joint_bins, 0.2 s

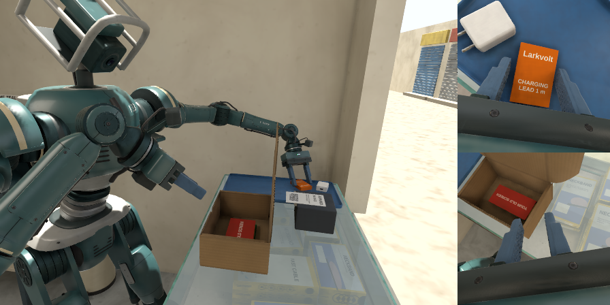R joints 58 39 -37 131 -105 83 16, 403 -54 230, 37 65 -67, 87 -50 0, 30. L joints 42 82 -54 61 -55 64 -74, 451 590 23, 44 -37 -82, -64 -77 0, 59. Torso joints 416. Base. Camera 710 -472 466, -46 83 -30, 87 49 3

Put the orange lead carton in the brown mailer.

128 128 128 128 128 128 128 69 128 128 128 128 128 128 128 89 128 128 128 128
